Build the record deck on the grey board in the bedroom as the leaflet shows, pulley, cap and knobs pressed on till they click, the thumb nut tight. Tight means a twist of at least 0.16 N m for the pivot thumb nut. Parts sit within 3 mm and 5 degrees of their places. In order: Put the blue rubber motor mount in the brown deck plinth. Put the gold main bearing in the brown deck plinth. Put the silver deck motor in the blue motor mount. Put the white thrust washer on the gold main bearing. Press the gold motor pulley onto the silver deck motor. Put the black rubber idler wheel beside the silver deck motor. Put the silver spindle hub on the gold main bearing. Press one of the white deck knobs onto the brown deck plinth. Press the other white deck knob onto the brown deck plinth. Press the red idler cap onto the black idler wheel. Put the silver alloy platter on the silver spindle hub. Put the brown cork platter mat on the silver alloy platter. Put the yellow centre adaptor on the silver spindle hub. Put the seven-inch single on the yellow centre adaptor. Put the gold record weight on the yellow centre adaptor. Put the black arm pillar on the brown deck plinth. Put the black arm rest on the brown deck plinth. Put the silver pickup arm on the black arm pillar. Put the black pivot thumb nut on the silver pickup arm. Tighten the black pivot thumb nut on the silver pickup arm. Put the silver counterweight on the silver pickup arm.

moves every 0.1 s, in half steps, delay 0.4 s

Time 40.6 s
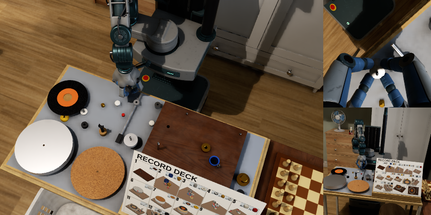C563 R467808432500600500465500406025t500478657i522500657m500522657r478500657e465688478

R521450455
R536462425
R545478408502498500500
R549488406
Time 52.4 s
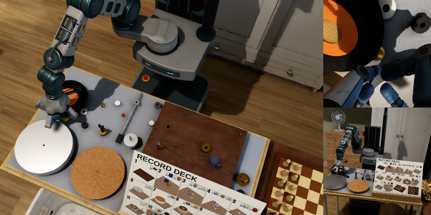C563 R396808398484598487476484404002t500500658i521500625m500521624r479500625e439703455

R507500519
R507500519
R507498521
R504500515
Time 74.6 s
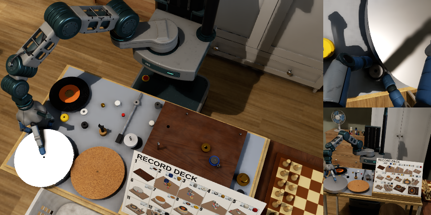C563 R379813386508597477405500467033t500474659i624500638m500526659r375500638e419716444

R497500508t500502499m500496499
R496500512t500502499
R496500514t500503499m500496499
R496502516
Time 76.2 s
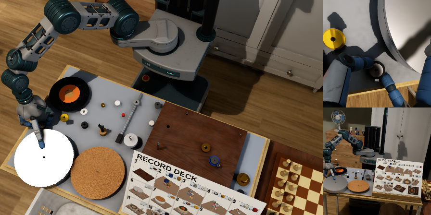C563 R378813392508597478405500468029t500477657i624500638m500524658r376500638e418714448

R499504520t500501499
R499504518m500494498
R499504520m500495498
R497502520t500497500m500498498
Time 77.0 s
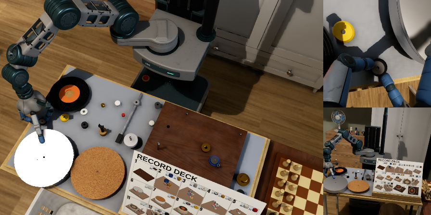C563 R377813397508597477405500468025t500479657i625500638m500522658r376500638e418712452

Rm500507501
R500498500i499500501
hold
Rt500497500m500503500
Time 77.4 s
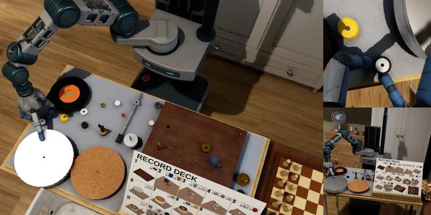C563 R377813400508597478405500468030t500473657i625500637m500522656r376500638e418712453

Rt500495500i498500502m500504500
R500498498m500504500
R500496498
R500494498i499500500
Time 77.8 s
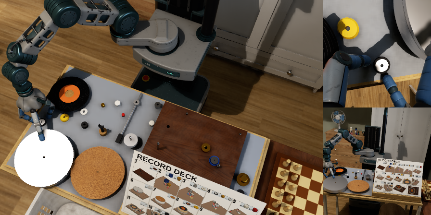C563 R377813400508597478405500468041t500470658i625500637m500530657r376500638e418712453

R500496500
hold
hold
R500478500
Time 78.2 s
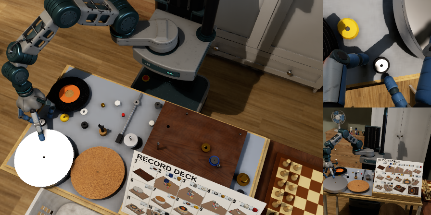C563 R377812399508597478405500468049t500466658i624500638m500534657r376500638e418712453

R500456500
R502448500
R502454500
R500472500
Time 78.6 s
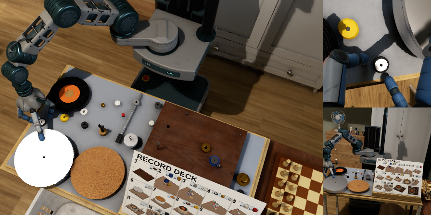C563 R377812399508597478405500468050t500465658i624500638m500534657r376500638e418711453

hold
R500500502
hold
hold
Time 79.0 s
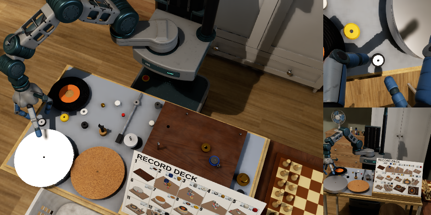C563 R377802399508597478405500468050t500465658i624500638m500534657r376500638e421707455

Rt500492502i496500503m500509503r504500504
Rt500473505i487500510m500528505r514500511
Rt500454503i477500516m500544504r524500517
Rt500453498i474500516m500547499r527500516
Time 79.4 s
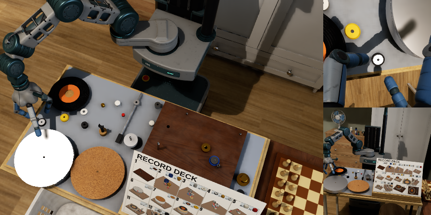C563 R377801400508597478405500468050t500465658i624500638m500534657r376500638e421707455

Rt500466495i480500511m500537495
hold
Rt500493498
hold
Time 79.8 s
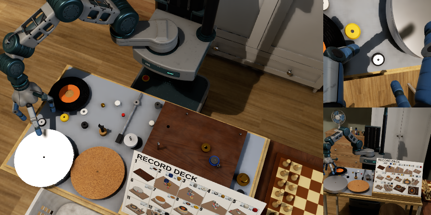C563 R377801400508597478405500468114t500432663i609500649m500564663r391500650e421707455

R500494498t500505499i493500500m500495499r507500500
R504472499t500512500i487500501m500489500r513500501
R510450500i488500500m500488500r513500500
R525442506509502509500t500511500i489500500m500489500r512500500
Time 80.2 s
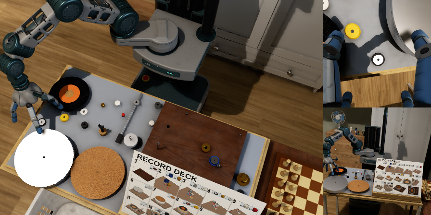C563 R377801400508597478405500468161t500407658i594500657m500592658r406500657e421707455

R541452510517506519500t500511500i490500500m500489500r511500500
R559470513524508526500t500511500i489500500m500489500r511500500e581456500
R568490517530508529500t500511500i489500500m500489500r512500500
R572500521532510531500t500511500i490500500m500489500r511500500
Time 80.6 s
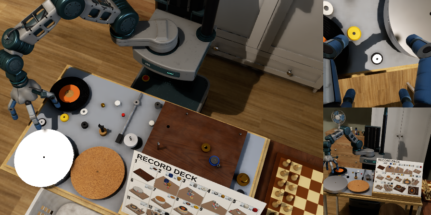C563 R378794400507597478405500468145t500418658i582500658m500582658r418500658e423704456

R576504520531510533500t500511500i490500500m500489500r511500500
R574508520533510533500t500511500i489500500m500489500r511500500
R572514519533508533500t500511500i489500500m500489500r512500500
R566524516530508531500t500511500i489500500m500489500r512500500
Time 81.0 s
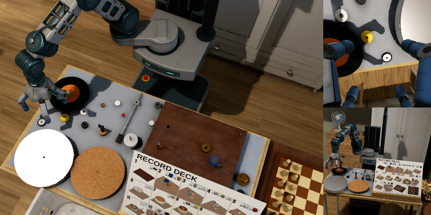C563 R390789403488599495405487472119t500431658i570500658m500570658r431500658e439695457

R560532515524506526500t500512500i489500500m500488500r512500500
R549542512516504515500t500512500i488500500m500488500r512500500
R537548508t500506500i488500500m500488500r511500500
R523544506t500506500i494500500m500494500r506500500
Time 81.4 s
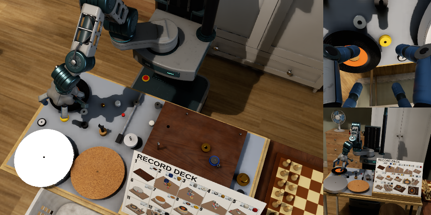C563 R405791408466592518408471474094t500445658i559500658m500557658r443500658e452692449

R514534504i494500499m500495499r505500499
R508520503t500505499i495500499m500495499r505500499
R504510503t500501500m500498500r502500500
Ri498500500m500499500
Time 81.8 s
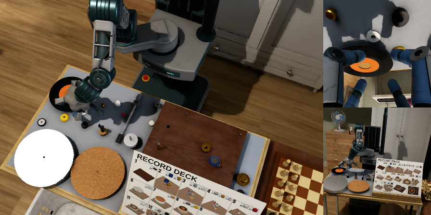C563 R414800411458587527410465474068t500457658i546500658m500544658r456500658e459695439

R500502500t500499500
hold
hold
R500512500
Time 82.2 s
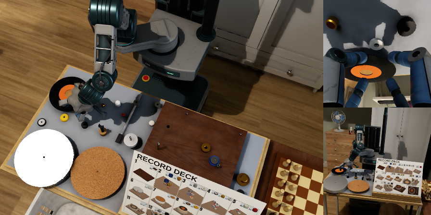C563 R415804411458587527410465473061t500461658i541500657m500540657r460500657e459696437

R500524502
R500526502
R500520502
R500516502
R500516500t500506500i494500500m500494500r506500500
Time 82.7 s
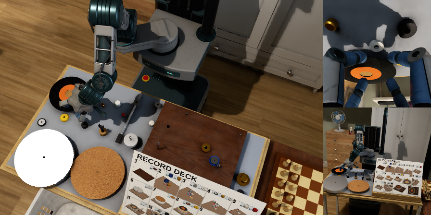C563 R415806411458587527410465474062t500460658i541500657m500540657r460500658e459696436

R500512500t500512500i488500500m500488500r512500500
R500510502t500512500m500488500r513500500
R497510506t500512500i489500500m500488500r513500500
R497508506t500505500i496500501m500495500r506500500
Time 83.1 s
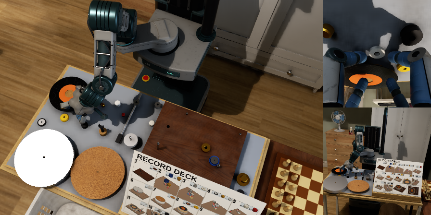C563 R415810411458587527410465474061t500460657i540500657m500540657r460500658e458698434

Rt500504500i496500501m500495500r505500500
R500508502t500501500i499500500m500498500r502500500
Rt500504499i495500498m500494498r506500498
Rt500505498i494500497m500492497r508500497
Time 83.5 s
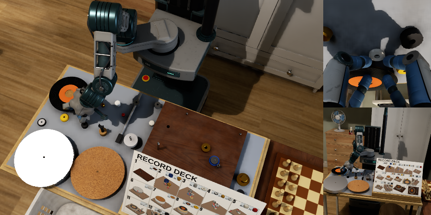C563 R415811411458587526410465474035t500474658i528500657m500527658r473500658e458699433

R502508500t500506498m500491497r509500497
R513508496500490498500
R526506490500480498500
R535506485498474498500i499500500
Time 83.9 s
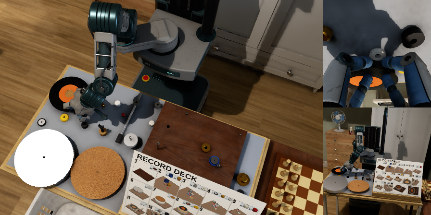C563 R415811412458586527410464474033t500475658i525500657m500526658r474500658e458699433

R535506483498474498500
R528504486498476498500t500502500i498500500m500497499r504500499e516496515
R526504486500478498500t500501500
R518500491500486498500t500495501i504500501m500504501r496500501
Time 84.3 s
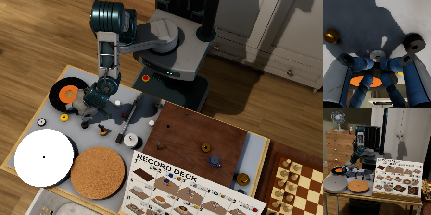C563 R417811411456586525412464468027t500477657i521500655m500524657r476500657e460699433

R509496493t500485502i513500502m500515502r485500502
R502494498t500479501i519500502m500522502r478500502
Rt500480502i517500502r481500502
Rt500486501m500512501r488500501
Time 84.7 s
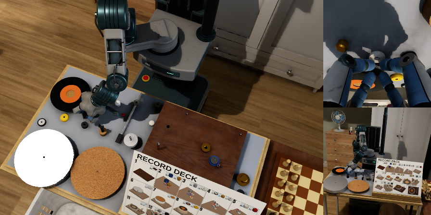C563 R424811408452587516420465452017t500481656i520500655m500518655r483500655e464698435

Ri507500500
R502500500t500491501i506500501r498500500
R502482500t500491501i506500501
R502458500i505500501
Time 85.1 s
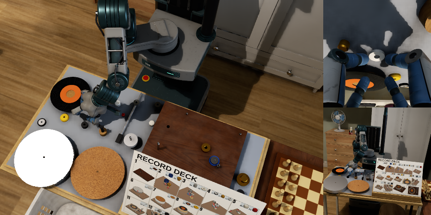C563 R424810407453587515420465452054t500464657i535500657m500537657r463500657e464697436

R502436500t500500501i501500500
R502426498t500504500i499500500
R500432498t500505500
R498446498
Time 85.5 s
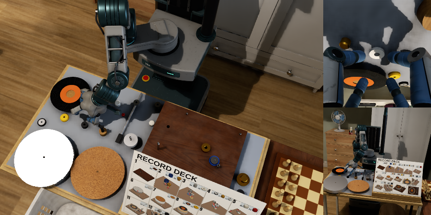C563 R424808407453587515420465451066t500455658i541500658m500540658r460500658e464696437

R498470500i499500500
hold
R500498500
hold
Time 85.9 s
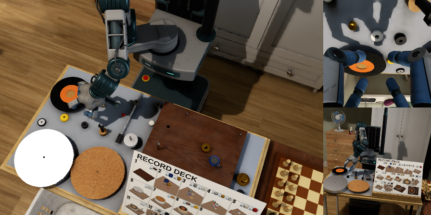C563 R425793407453587515420465451063t500458658i541500658m500540658r460500658e465691446

R500500500r499500500
Rt500493502i511500502m500508502r488500502
Rt500476504i541500502m500525504r458500502
Rt500459502i561500495m500540502r439500495
Rt500459498i568500482m500541499r432500482
Rt500471496i545500483m500534496r456500483
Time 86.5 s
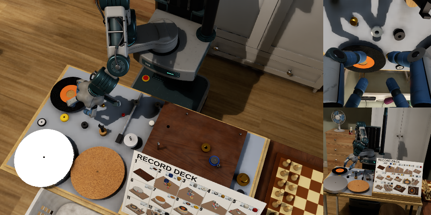C563 R425791407453587515420465452062t500459658i541500658m500540658r460500658e465690448

Rt500484496i529500483r475500486
Ri514500490r486500489
Ri509500493
R500496500t500505500m500495500
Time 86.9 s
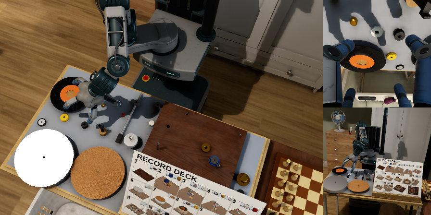C563 R425791407453587515420465452133t500422661i593500657m500574661r406500657e465690448

R500472500t500512500m500488500
R502452498498502498500t500512500
R502458498494512489500t500511500m500490499
R500480498487522480500t500511500m500490499
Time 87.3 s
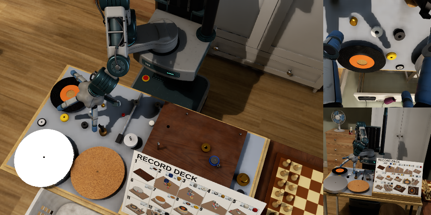C563 R425791407453587515420465452161t500407657i622500640m500593658r378500640e465690448

R500494500484528473500t500512500m500489500
R502498502482530471500t500511500m500489500
R502500502482530471500t500511500m500488500
R500500500482530471500t500512500m500489500
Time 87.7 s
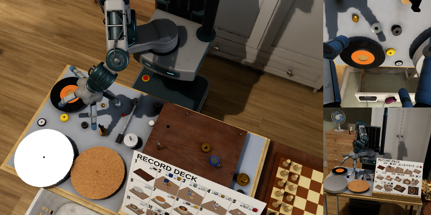C563 R425784407456589515417467455143t500420658i624500638m500581658r376500638e464688453

R500500500482532471500t500511500m500489500
R500506500482530471500t500512500m500488500
R504530501485522477500t500512500m500488500
R506556499490514486500t500512496m500488500
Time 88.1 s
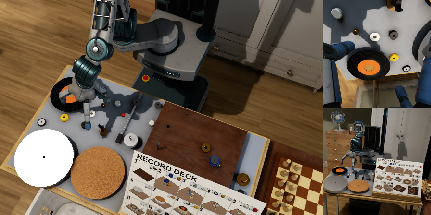C563 R426783407477597511405480477117t500433658i624500638m500569658r376500638e460687459

R509578497495506493500t500512486m500488496
R504586499t500511479m500488487e475520466
R504580503t500512475m500488480
R504568503t500510482m500487473
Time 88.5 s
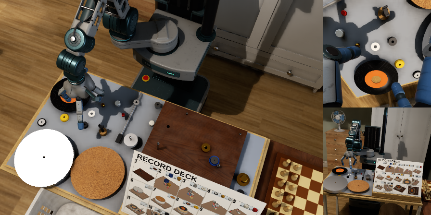C563 R427786407497600502400497499089t500448658i624500638m500556658r376500638e455687463

R506554499t500504491m500489480
R504544499t500503497m500497488
R502530500m500498495
R500516500t500503498m500499497
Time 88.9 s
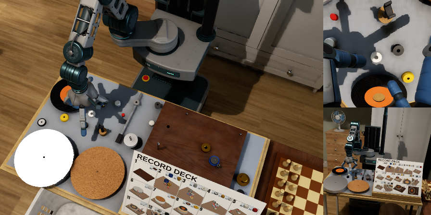C563 R428802406500600500400500501058t500464638i624500638m500541648r376500638e451691456

R500506500t500501499m500498499
hold
hold
R500512500
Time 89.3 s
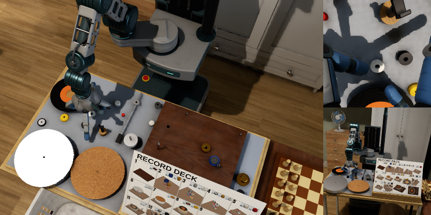C563 R429812406500600500400500501044t500469628i624500638m500532629r376500638e449694451

R502526500
R502532500
R500528502
R497524504
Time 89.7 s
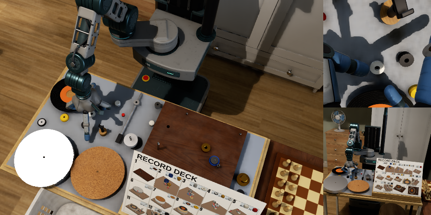C563 R429813406500600500400500501041t500470628i624500638m500531627r376500638e448694450

R498520502
R500516502
hold
hold
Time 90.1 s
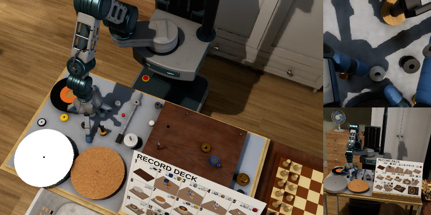C563 R429819406500600500400500501041t500470628i624500638m500530627r376500638e447697447

R499512504i497500503r503500503
Rt500505500m500495500
hold
Rt500505500i497500503
Rt500505500m500495500
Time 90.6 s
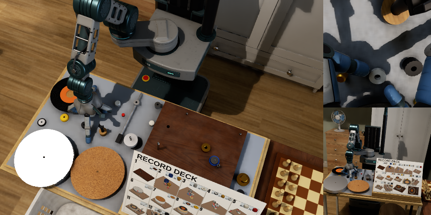C563 R429820406500600500400500501041t500470628i627500635m500530627r373500635e447697446

Rt500505500m500495500
Rt500505500m500495500
Rt500505500m500495500
Rt500505500m500495500
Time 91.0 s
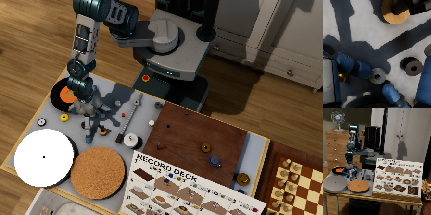C563 R429820406499600500400499501032t500475628i627500635m500526627r373500635e447697446

Rt500505500m500495500
Rt500500499m500499500
Rt500501498i496500504m500497497r504500504
Rt500502497i493500507r507500507
